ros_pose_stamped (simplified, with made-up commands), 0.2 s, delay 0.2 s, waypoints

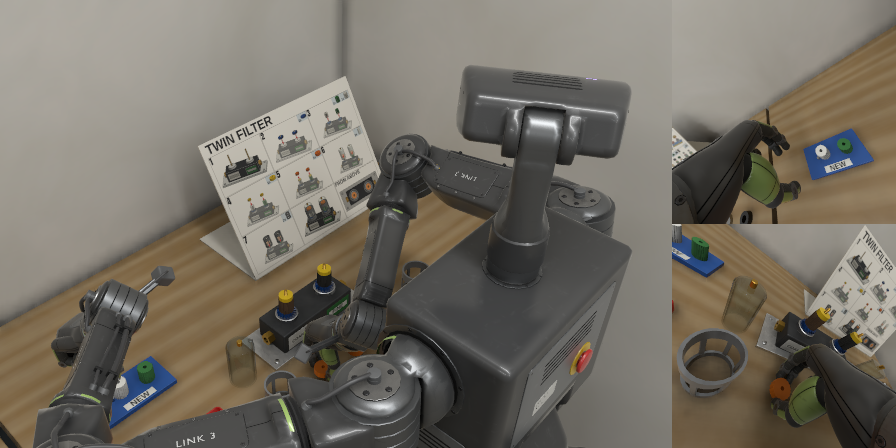R 347 -11 841, 0 0 -100, 96 -26 0, 25, tips 14 26 124, 24 67 125, 6 66 124, -10 43 56, -22 42 51. L 527 305 970, 0 0 -100, -99 -17 0, 47, tips 15 -16 124, 24 -78 125, 6 -77 125, -10 -40 66, -22 -39 60. Base. Camera -261 610 1862, 53 -57 -62, -73 -69 1
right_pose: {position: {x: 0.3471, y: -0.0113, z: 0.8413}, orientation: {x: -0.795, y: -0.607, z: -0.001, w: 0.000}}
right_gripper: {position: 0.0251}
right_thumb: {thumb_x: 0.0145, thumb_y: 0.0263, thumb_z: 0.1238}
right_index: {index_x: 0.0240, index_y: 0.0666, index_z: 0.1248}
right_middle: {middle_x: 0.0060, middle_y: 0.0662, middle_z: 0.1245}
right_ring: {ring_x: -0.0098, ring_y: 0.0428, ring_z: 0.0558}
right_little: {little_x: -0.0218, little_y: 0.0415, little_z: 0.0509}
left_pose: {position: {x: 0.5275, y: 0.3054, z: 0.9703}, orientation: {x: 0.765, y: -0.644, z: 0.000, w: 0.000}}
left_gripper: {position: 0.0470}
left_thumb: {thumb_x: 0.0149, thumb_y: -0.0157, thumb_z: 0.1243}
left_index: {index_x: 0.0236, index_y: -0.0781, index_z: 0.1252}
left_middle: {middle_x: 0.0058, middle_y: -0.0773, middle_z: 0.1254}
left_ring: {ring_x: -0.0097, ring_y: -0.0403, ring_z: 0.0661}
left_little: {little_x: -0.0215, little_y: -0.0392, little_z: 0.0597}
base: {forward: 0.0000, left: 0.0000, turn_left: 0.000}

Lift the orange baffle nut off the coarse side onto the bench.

right_pose: {position: {x: 0.3461, y: -0.0110, z: 0.8336}, orientation: {x: -0.797, y: -0.603, z: -0.001, w: -0.003}}
right_gripper: {position: 0.0105}
right_thumb: {thumb_x: 0.0160, thumb_y: 0.0461, thumb_z: 0.1179}
right_index: {index_x: 0.0224, index_y: 0.0568, index_z: 0.1218}
right_middle: {middle_x: 0.0058, middle_y: 0.0576, middle_z: 0.1212}
right_ring: {ring_x: -0.0100, ring_y: 0.0423, ring_z: 0.0560}
right_little: {little_x: -0.0211, little_y: 0.0407, little_z: 0.0516}
left_pose: {position: {x: 0.5272, y: 0.3047, z: 0.9707}, orientation: {x: 0.765, y: -0.644, z: 0.000, w: 0.000}}
left_gripper: {position: 0.0472}
left_thumb: {thumb_x: 0.0151, thumb_y: -0.0155, thumb_z: 0.1243}
left_index: {index_x: 0.0236, index_y: -0.0782, index_z: 0.1251}
left_middle: {middle_x: 0.0058, middle_y: -0.0775, middle_z: 0.1254}
left_ring: {ring_x: -0.0097, ring_y: -0.0404, ring_z: 0.0667}
left_little: {little_x: -0.0205, little_y: -0.0393, little_z: 0.0593}
base: {forward: -0.0004, left: 0.0001, turn_left: 0.000}
